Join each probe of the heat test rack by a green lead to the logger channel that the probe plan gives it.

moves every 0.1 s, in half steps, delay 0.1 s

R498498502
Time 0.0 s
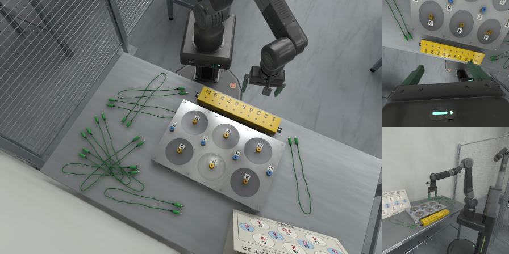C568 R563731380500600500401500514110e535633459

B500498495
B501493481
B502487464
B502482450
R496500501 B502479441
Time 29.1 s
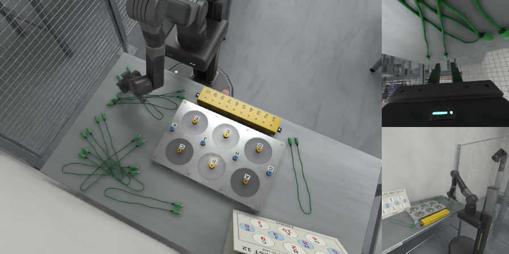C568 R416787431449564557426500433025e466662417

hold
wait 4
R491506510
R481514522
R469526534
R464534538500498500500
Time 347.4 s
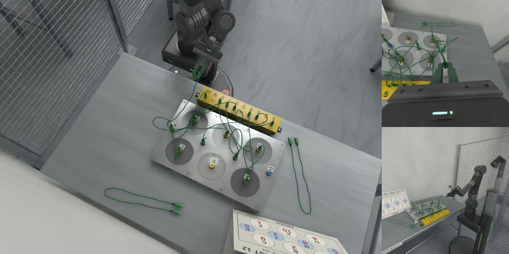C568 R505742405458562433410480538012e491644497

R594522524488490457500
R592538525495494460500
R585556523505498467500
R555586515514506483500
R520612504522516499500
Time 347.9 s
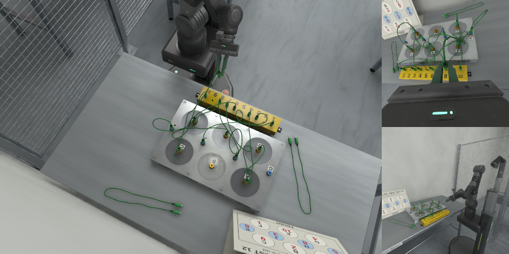C568 R530751412486565426407517533012e493643492

R495622494525518513500
R480614485524518520500
R470580472516520517500
R466544463509520509500
R469516470503516501500
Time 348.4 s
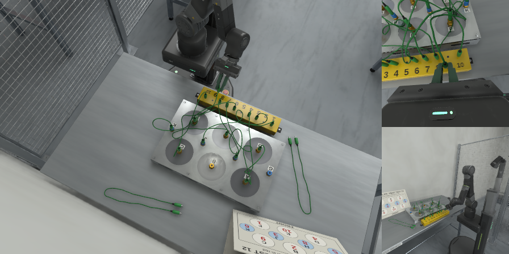C568 R528781408466576445414500552012e529651460

R479502479499512498500
R487498486
R492500493498504501500
R497500497
hold
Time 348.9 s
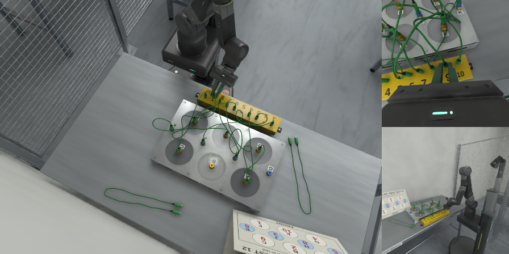C568 R524782403462576447419500559012e528652457

hold
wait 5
R497500499
hold
R496500500
hold
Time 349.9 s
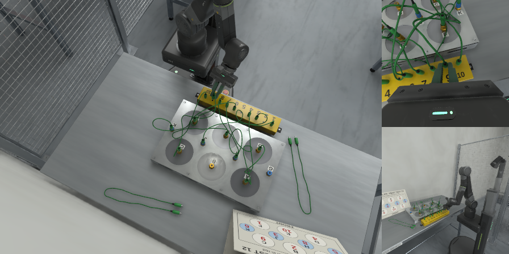C568 R524782403462576447419500559012e528652456

hold
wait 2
R497502499499500498500
R497504499
R498506501
R500508500
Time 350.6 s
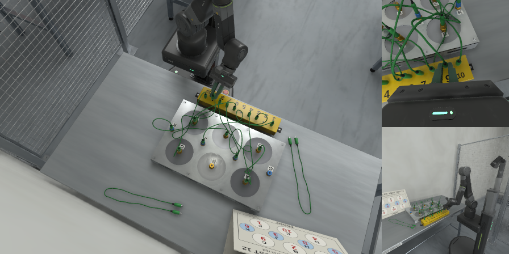C568 R524783403462576447419501559012e528652456

R498510501
R498512501
R498516501
R498520501
R498522501
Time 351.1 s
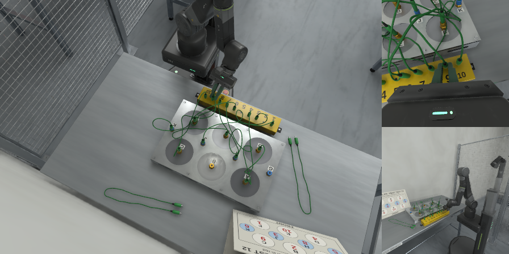C568 R524786403462575446419501559012e531654452

hold
hold
R498506501
R499498503
R499496503
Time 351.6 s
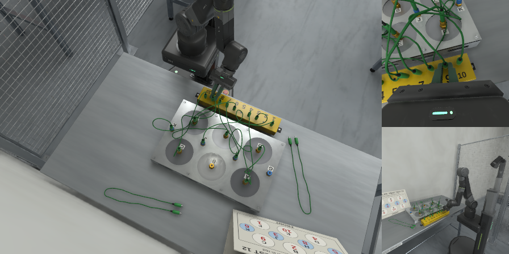C568 R524786403462575446419501559012e532655451

hold
hold
hold
R499498503
hold
hold
R499498503500500500512
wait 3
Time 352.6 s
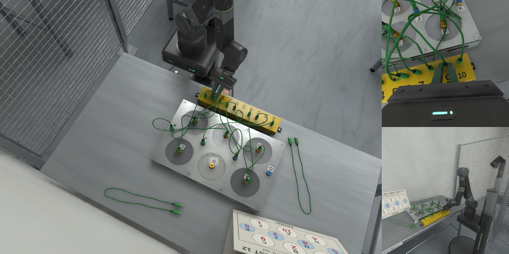C568 R524786403462576447419501559012e531655451

hold
hold
R503488507498496496500
R514464518495492494500
R520434524488490488500
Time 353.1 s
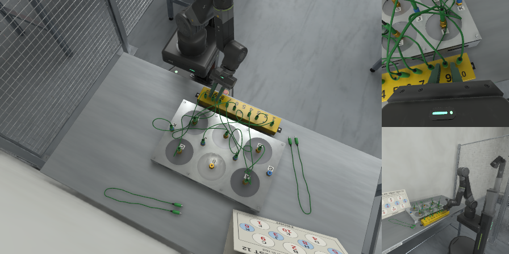C568 R524785403464576446418502558024e530654453

R521406523478490479500
R514388511474498472500
R504382494475508469500
R490394472479520472500
R476416452488532477500
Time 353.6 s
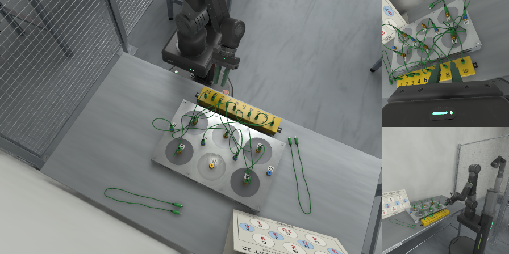C568 R529759407480570431420529552024e505643483

R467438436495540480500
R462456429502544484500
R459472428506546484500
R458482427510544483500
R458486425510542483500
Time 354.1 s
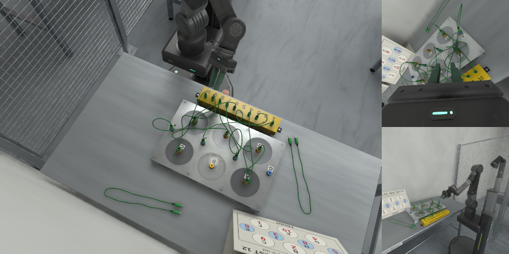C568 R520743390469572438451544575024e501643486

R459490422512542482500
R460494421512540477500
R460498419511538475500
R458500416509536472500
R459502413508534470500
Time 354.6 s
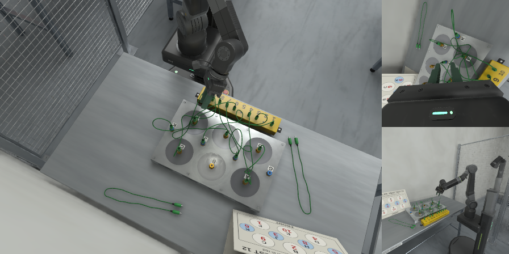C568 R508741367467586462497540592024e508646465

R460502411507530466500
R461504408505526463500
R460506406504522461500
R459508402501520458500
R460512400498516457500
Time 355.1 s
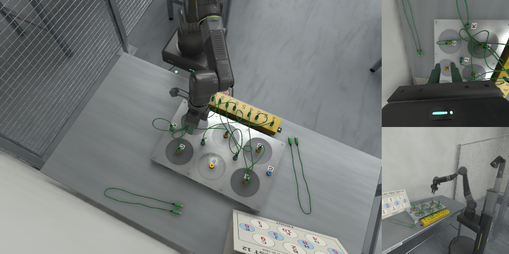C568 R497742341492596473533528590024e505654440

R461514399496510456500
R461520399493506455500
R461524399490502454500
R463534403488498453500
R466544408486496454500
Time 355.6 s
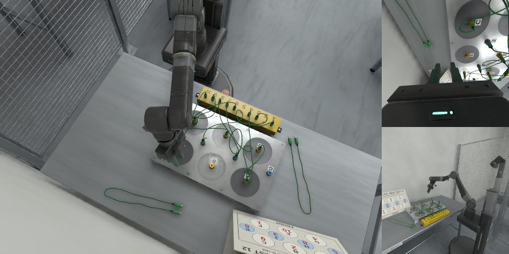C568 R487747315527591469548515586024e494667420

R469558415485494456500
R474572426487492460500
R481588443489494465500
R487602460492496473500
R492598477498498481500
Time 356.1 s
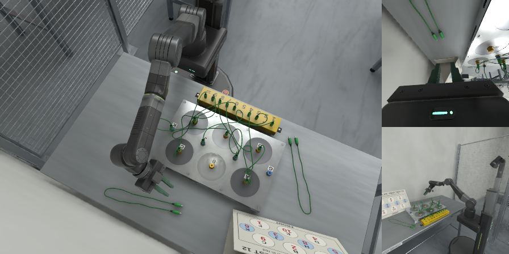C568 R478765292561570462548506588024e476695398

R498582490502498490500
R502558499503500497500
R501538502504500498500
R499522503
R501514502
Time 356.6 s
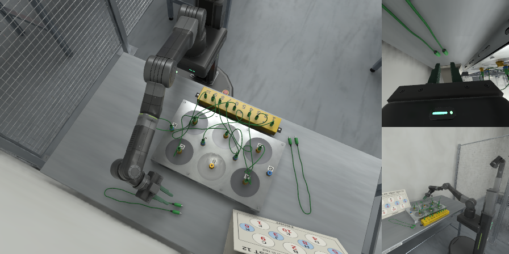C568 R477786289568564464547500588024e471713391

R501504502
R501502502
hold
hold
hold
